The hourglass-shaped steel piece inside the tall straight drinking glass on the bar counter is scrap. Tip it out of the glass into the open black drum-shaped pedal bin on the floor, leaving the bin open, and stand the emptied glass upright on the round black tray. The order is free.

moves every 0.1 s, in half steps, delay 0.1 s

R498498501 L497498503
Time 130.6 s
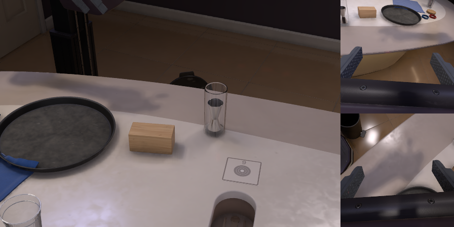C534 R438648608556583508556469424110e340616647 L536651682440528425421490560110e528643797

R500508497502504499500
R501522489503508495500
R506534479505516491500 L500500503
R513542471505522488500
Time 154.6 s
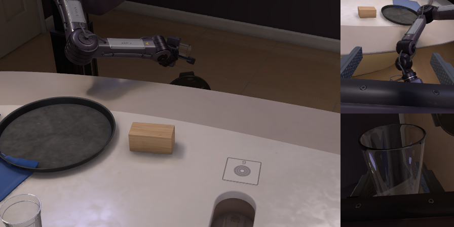C534 R500728703518533593479593470062e419677610 L537651683440528425421489560110e527643797

R485420409491516458500
R480424407489520455500
R478426404486522455500
R477428403482522456500
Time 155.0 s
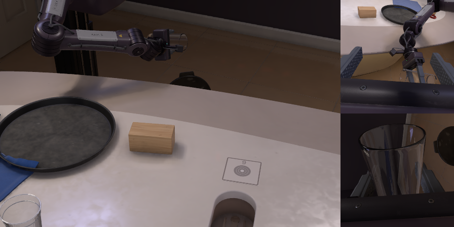C534 R497710682541530586507593465062e395665604 L537651683440528425421489560110e527643797

R474434402476524458500
R473440401474526459500
R471444402471526462500
R470448400469528466500
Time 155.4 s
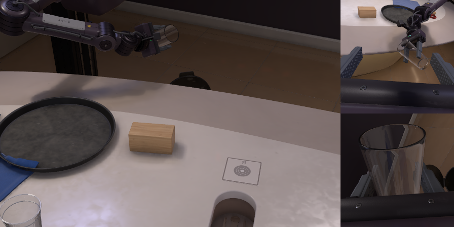C534 R491696659565527571528579445062e372647608 L536651683440528425421489560110e527643797

R467452400466530468500e434438549
R464454400466532471500e438446554
R461456400464532475500
R458462399462534479500
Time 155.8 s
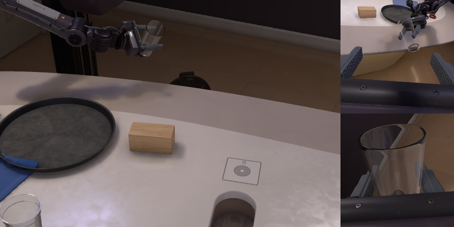C534 R484685637585523547529554421062e356632619 L536651682440528425421489560110e527643797

R456466396463536484500
R453468396463540487500
R449470394464542491500
R445474392465544495500e474484544
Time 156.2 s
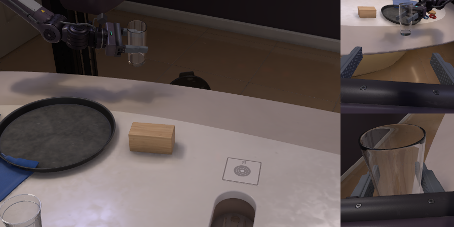C534 R474678613597521514509524403062e347622632 L536651682440528425421489560110e527643797

R441478391472546500500e478494539
R437482389478550502500e486490533
R434486389487552503500e491494523
R431488388496554501500
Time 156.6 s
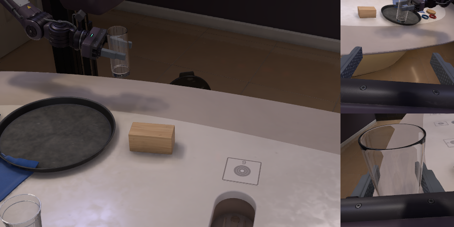C534 R461673588595519475474502403062e342618642 L536651682440528425421490560110e527643797

R428494391500556500500
R425500393500558500500
R425504396500558500500
R426508401502556499500e505518478
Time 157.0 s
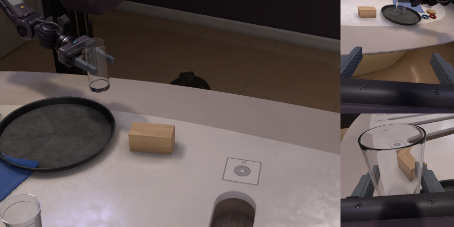C534 R445672563576518437436500423062e340618645 L536651682440528425421489560110e527643797

R424514405502556499500e510526468
R424520407500558500500e512530459
R424526415500558500500e519534451
R428536422500556500500e527538444
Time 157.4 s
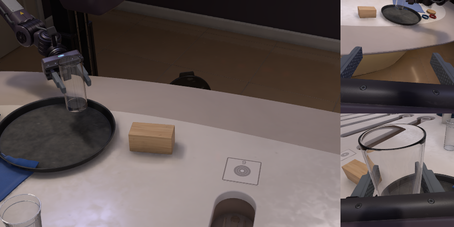C534 R427675540542518411410500457062e342623639 L536651682440528425421489560110e527643797

R441546437500546500500
R463552461502524499500
R480552482502508499500
R495542497
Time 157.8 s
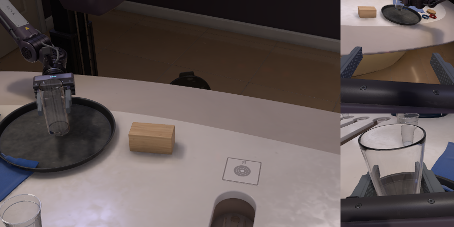C534 R414686526512518402401500487062e347629629 L537651682440528425421489560110e527643797

R501532504
R501520504
R500512503
R500506503
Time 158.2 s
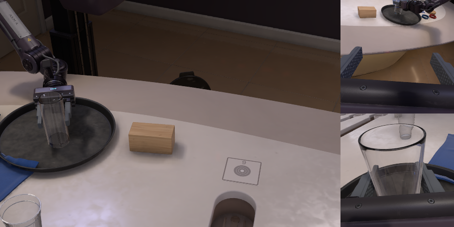C534 R414693525512519402401500488062e351631624 L536651682440528425421489560110e527643797

hold
hold
hold
R500506503500500500535
hold
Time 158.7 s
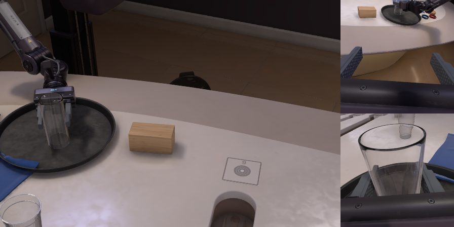C534 R414694525511518402401500488062e351631624 L536651683440528425421489560110e527643797

hold
R498504504
hold
hold
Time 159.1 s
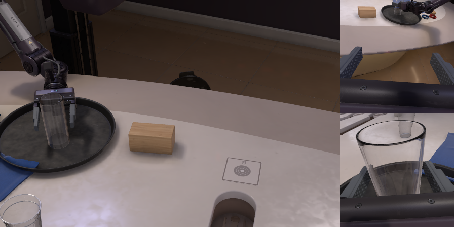C534 R414695525511518402401500488092e351631624 L536651682440528425421489560110e527643797

R499496514500500500513
R497494528
R494488549
R489482571e480476527
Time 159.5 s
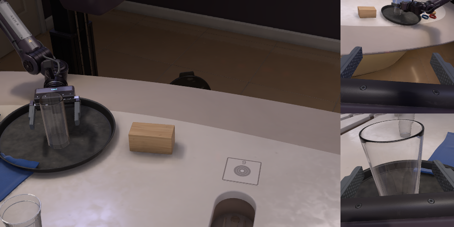C534 R414694528511519402401500488110e351630625 L536651682440528425421489560110e527643797

R488472585502500499500
R489464590
R489462584503500500500
R492460572
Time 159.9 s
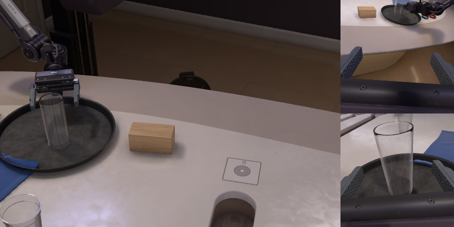C534 R411689545512520403401501488110e346622633 L536650683440528425421490560110e527643797

R493464555
R495470535500500500500e485486536
R497480521
hold
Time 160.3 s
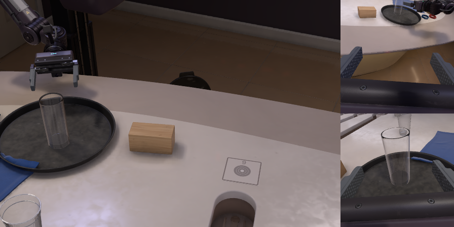C534 R410682557511521403401500489110e343615643 L537651683440528425421489560110e528643797

hold
hold
hold
hold
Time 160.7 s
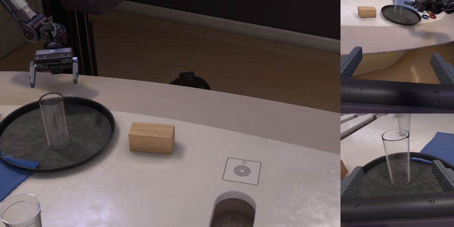C534 R410681558511521403401500488110e342615644 L537651682440528425421489560110e527643797

R499498506
hold
hold
hold
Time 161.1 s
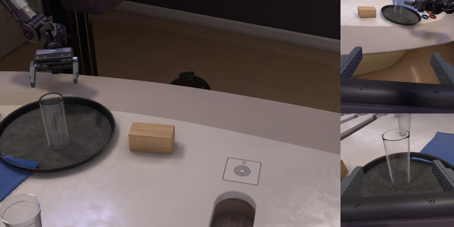C534 R410681559511521403401500488110e342615644 L536651682440528425421489560110e527643797

hold
hold
hold
hold
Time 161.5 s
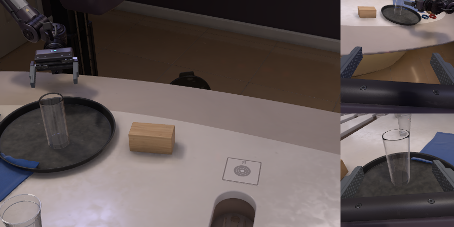C534 R410681559511521403401500488110e342615644 L536651682440528425421489560110e527643797

hold
hold
hold
hold
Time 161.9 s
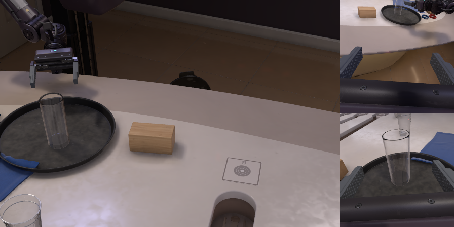C534 R410681559511521403401500488110e342615644 L536651682440528425421489560110e527643797

done
